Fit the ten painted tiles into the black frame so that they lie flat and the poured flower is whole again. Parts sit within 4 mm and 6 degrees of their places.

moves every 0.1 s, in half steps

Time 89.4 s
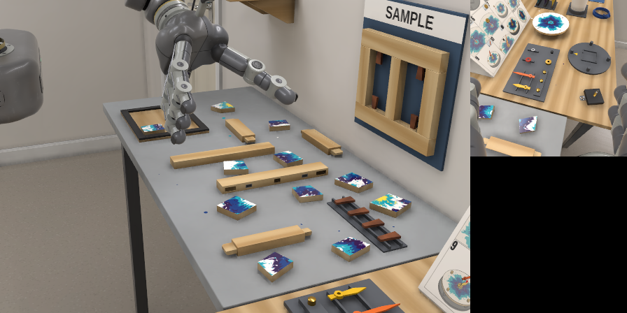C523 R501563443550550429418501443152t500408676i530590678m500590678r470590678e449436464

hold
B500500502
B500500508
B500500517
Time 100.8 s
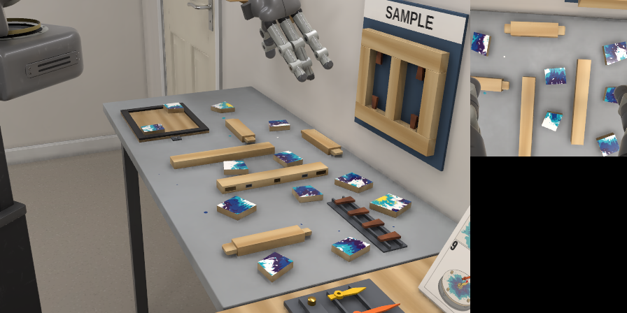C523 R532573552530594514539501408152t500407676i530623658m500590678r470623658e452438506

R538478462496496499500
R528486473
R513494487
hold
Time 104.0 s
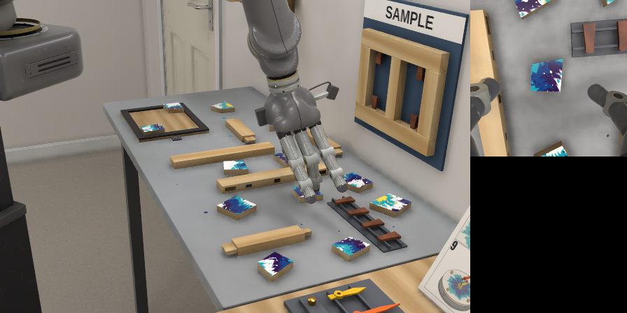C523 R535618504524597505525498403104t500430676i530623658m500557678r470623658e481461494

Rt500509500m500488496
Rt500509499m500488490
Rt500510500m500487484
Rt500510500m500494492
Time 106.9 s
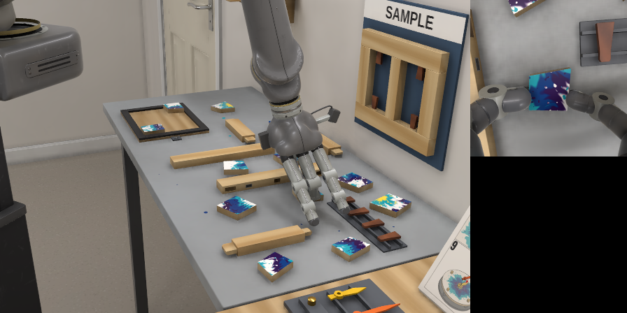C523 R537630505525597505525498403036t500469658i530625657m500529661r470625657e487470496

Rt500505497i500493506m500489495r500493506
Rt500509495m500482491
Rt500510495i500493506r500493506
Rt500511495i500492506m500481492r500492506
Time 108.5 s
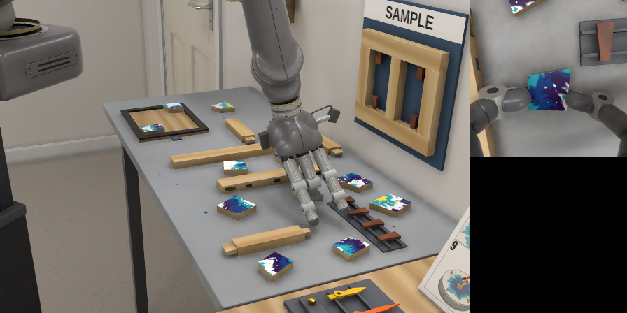C523 R537630505525597505525498403036t500469658i530625657m500528660r470624658e487470496

hold
R497488503
R494472506
R483460520500498500500
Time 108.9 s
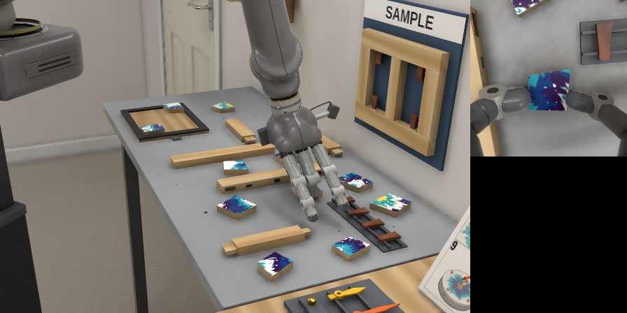C523 R537628505525597505525498403036t500469658i530626655m500528660r470625656e486467496

R470454534500494500500
R455452553498486499500
R439456568498478499500
R432464579498472499500
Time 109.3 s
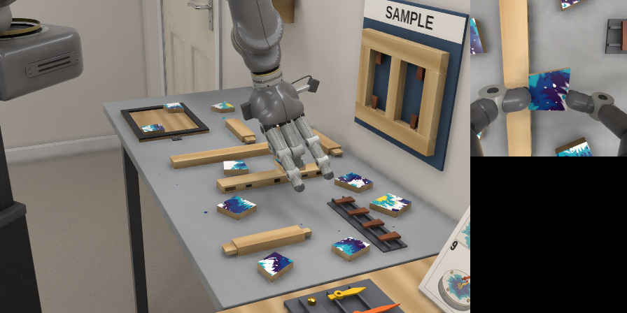C523 R527617517525597507535497406036t500469658i530626655m500528660r470625656e476457504

R429472580497468497500
R429478580497464495500
R427482581499464496500
R426484583499464497500
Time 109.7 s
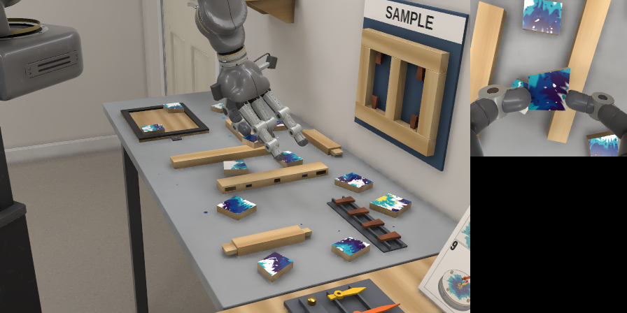C523 R510611535526596512558494419036t500469658i530626655m500528660r470625656e466451516

R427488581499462497500e450486555
R429492582499460496500e450490555
R427494581499460496500
R427494581499462497500
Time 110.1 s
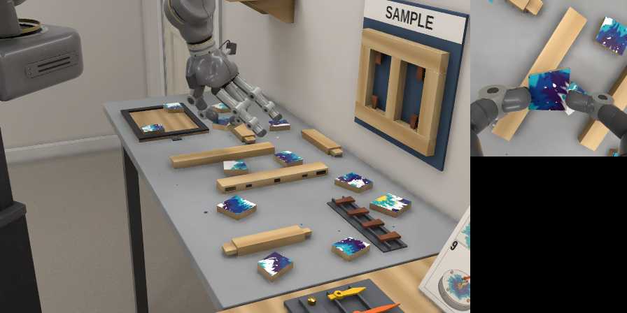C523 R494609553524595518580491441036t500469658i530626655m500528660r470625656e454448528

R429496582499462497500
R428498584498460499500
R428500584496460499500
R429504582496460501500
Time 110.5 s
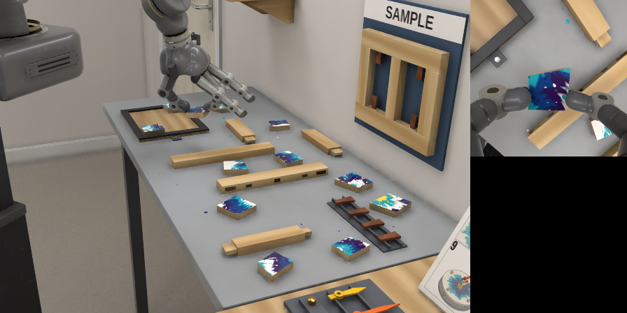C523 R477609572520595523594488468036t500469658i530626655m500528660r470625656e443448538

R429506582497460503500
R429506580499460504500
R429508580498460506500
R431512582498460506500
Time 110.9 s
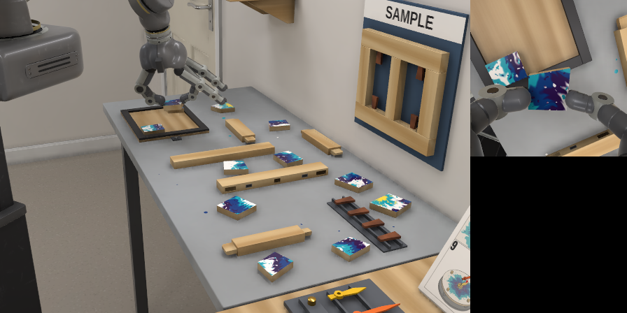C523 R461610590510596525600490499036t500469658i530626655m500528660r470625656e440450544

R433516583497462508500
R432522579499462510500
R438526574499466510500
R448530563501474509500
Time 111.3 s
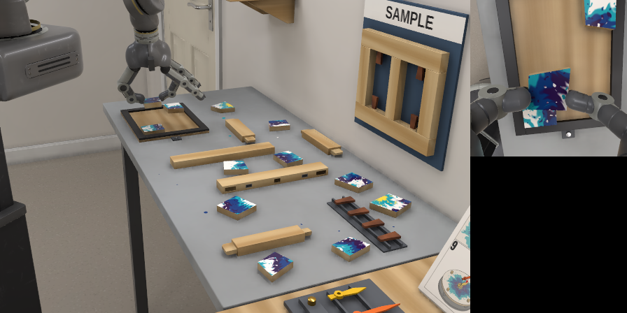C523 R447614606499597524597495525036t500469658i530626655m500528660r470625656e445459550

R458534549502482507500
R474534529501490504500
R487528515
R494516504
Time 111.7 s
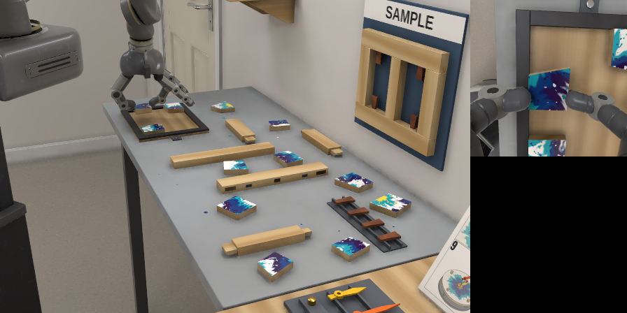C523 R439622616492597523593499536036t500469658i530626655m500528660r470625656e448467555

hold
R501500498
hold
hold
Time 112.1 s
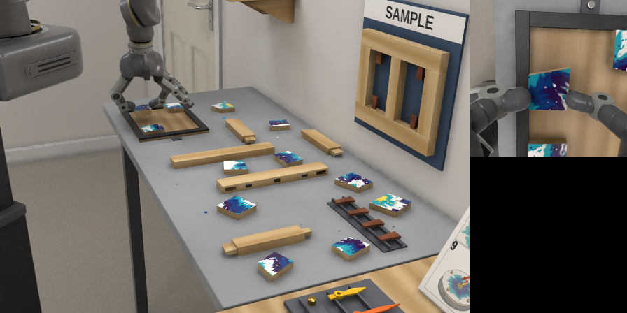C523 R439623616492597524593499536036t500469658i530626655m500528660r470625656e448468556

hold
R500504500502500501500
R500510500
R500512500
R499510502
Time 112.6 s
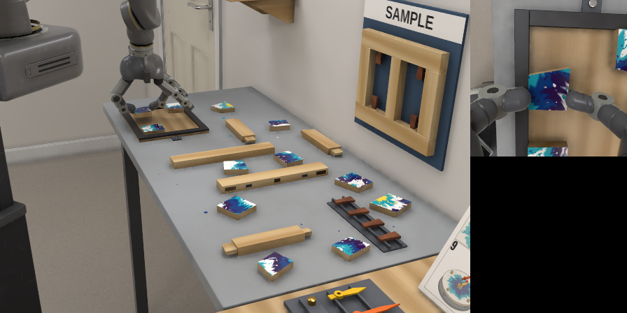C523 R439625616491597524593499536036t500469658i530626655m500528660r470625656e448469556

R500510500
R501510498
R501512498
R500512500
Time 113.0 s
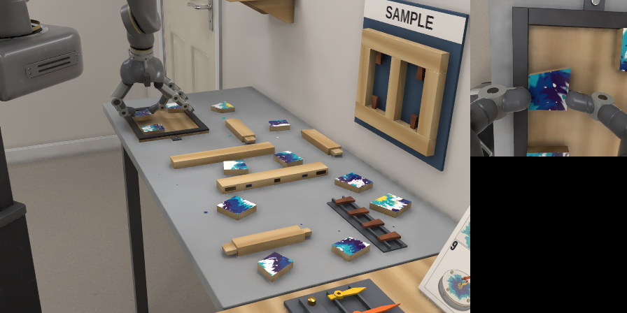C523 R438627616491597524593499536036t500469658i530626655m500528660r470625656e448471558

R498506499
R496500499
hold
hold
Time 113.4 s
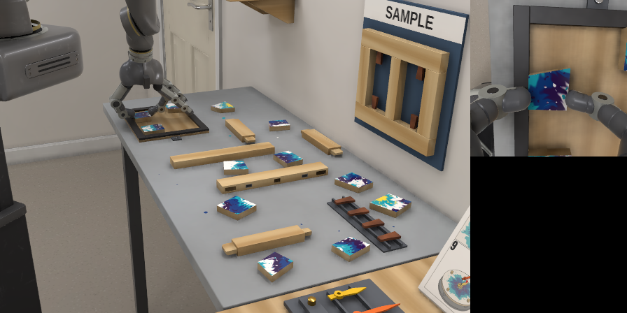C523 R438628616491597524593499536036t500469658i530626655m500528660r470625656e448471558

hold
Rt500506497i500499501m500490496
Rt500499500i500501500m500499500
Rt500498500i500501500m500501500
Rt500497500i500499500m500503500
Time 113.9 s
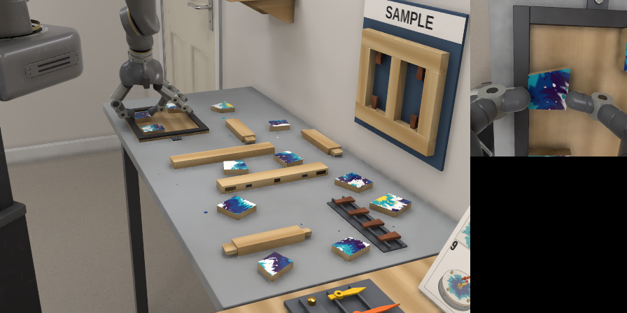C523 R438628616491597524593499536036t500468658i530627655m500528660r470625656e448471558

Rt500496500i500499501m500505500
Rt500496500i500499501m500505500
hold
Rt500499500
Ri500499501r500499501
